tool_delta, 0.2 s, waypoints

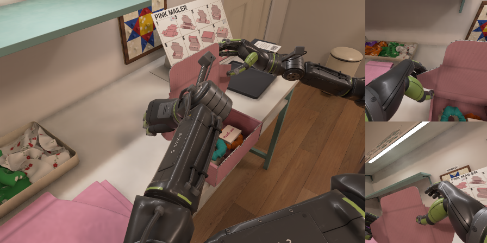R 125 365 723, -89 21 -40, -45 -57 69, 69, tips 15 6 125, 21 90 126, 4 90 125, -12 88 122, -27 90 109. L -30 423 514, 12 83 55, 98 0 -21, 47, tips 15 -17 125, 21 -83 126, 4 -75 125, -13 -75 122, -28 -77 109. Base. Camera 596, 0 64 77, 100 0 0

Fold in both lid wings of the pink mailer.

R506504509496513486495t500501500i500496500m500495500r500496500l500495500 L500500500500500500493t500497500i500509500m500502500r500503500l500502500 B500500500
